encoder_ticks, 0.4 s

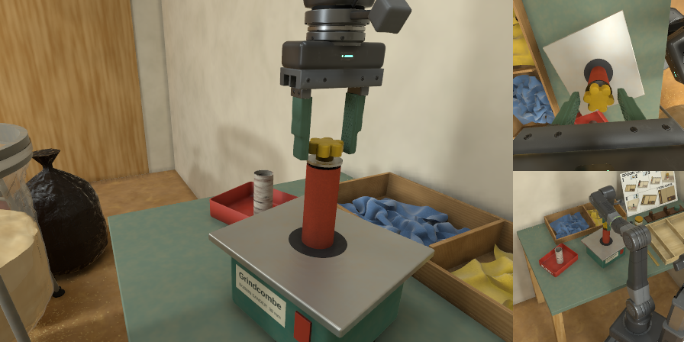R joints 24 20 67 0 93 -82, 460 -245 261, 0 0 -100, -86 52 0, 60. Torso joints 337. Camera 84 -404 377, 77 54 -35, 58 -82 1
2317,2279,2811,2050,3103,1110,60,337

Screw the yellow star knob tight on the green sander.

2314,2276,2816,2047,3098,586,60,337
